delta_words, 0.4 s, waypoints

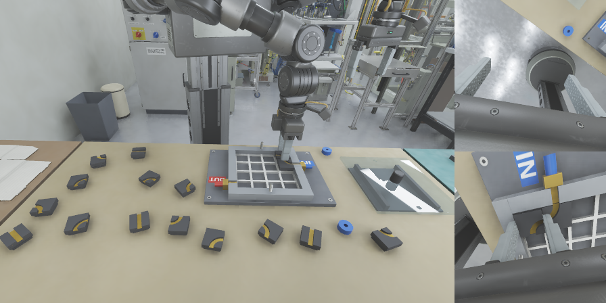R 173 370 534, 0 100 0, -1 0 -100, 38. L 418 174 675, 0 100 0, -94 0 -33, 110. Base. Camera 1265, 1 57 82, 100 -2 0

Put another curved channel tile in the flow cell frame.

R up 1 tipaway 0 open 15 L right 0 B500500500
